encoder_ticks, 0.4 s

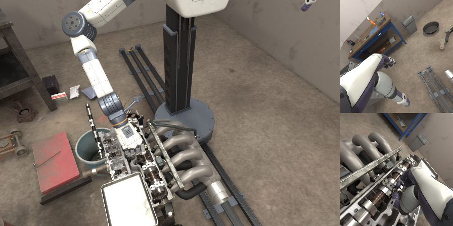R joints -11 64 -18 87 74 -26 -17, 433 -479 738, -1 0 -100, 97 24 -1, 4, tips 17 32 106, 19 61 108, 7 43 69, -10 41 60, -21 41 54. L joints 88 3 -49 77 40 -110 50, 625 -13 1258, 0 0 -100, -100 0 0, 96, tips 15 12 123, 21 -106 124, 4 -106 125, -13 -107 122, -28 -104 102. Torso joints 751. Base. Camera 920 -563 1474, -61 29 -74, 44 90 -1
1924,2771,1847,3034,2886,1750,1852,4,17,32,106,19,61,108,7,43,69,-10,41,60,-21,41,54,3052,2082,1493,2923,2505,801,2615,96,15,12,123,21,-106,124,4,-106,125,-13,-107,122,-28,-104,102,751,0,0,2048

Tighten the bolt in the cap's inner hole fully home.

2019,2735,1846,2906,3205,1550,1275,4,17,33,106,18,61,108,7,43,73,-10,40,65,-21,39,59,3052,2083,1494,2923,2506,801,2614,96,15,12,123,21,-106,124,4,-106,125,-13,-107,122,-28,-104,102,751,0,0,2048
